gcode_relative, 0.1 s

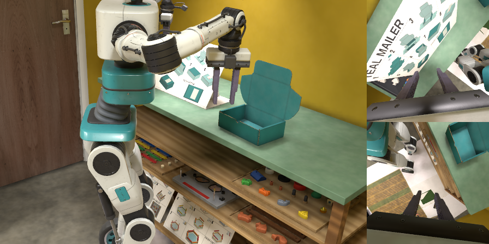R 346 -306 260, 0 9 -100, 100 1 0, 43. L 206 495 235, -2 -3 -100, -15 -99 3, 60. Base. Camera 85 -1538 722, 10 91 -40, 99 -9 4

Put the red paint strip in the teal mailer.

T2 G91 G1 X-15.4 Y22.0 Z-6.1 A-0.5 B-1.9 C-4.5 S60.0
